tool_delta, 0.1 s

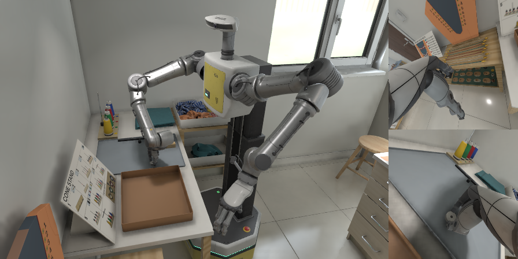R -219 928 1278, -6 100 -3, -54 0 84, 13, tips 15 29 134, 16 71 136, 7 47 75, -11 44 67. L 133 735 686, 0 100 0, 67 0 74, 104, tips 9 10 133, 25 -112 135, 6 -113 135, -11 -113 131. Base. Camera 948, 1 49 87, 100 -2 0

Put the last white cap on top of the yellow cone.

R500500499500500500487t500505499i501495498m500500498r500500497 L500500500500500500500 B500500500
